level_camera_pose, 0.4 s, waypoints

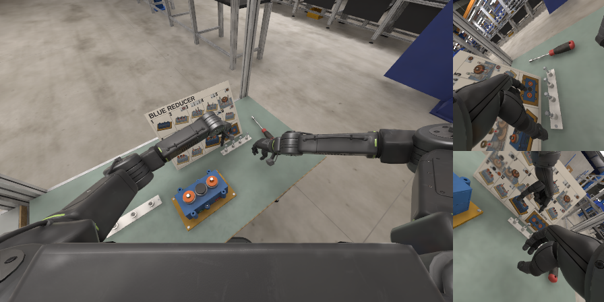R 144 570 360, 0 100 0, -59 0 81, 22, tips 13 22 105, 20 57 105, 5 57 105, -8 34 56, -18 33 50. L -2 569 463, 1 100 0, -40 0 -91, 57, tips 12 8 104, 13 -87 104, 5 -37 62, -8 -34 55, -18 -33 50. Base. Head 0 56. Camera 1550, 0 83 56, 100 0 0
R536642340500600500441500581022t500500500i500500500m500500500r500500500l500500500 L499642366501600500460500409057t500500500i500500500m500500500r500500500l500500500 B500500500 E500500

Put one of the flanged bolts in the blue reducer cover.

R536643340499600499441500581021m500499500r500500499l499500500 L498647364501600500460500409027t500478501i500522501r500500499l499500499 E499500
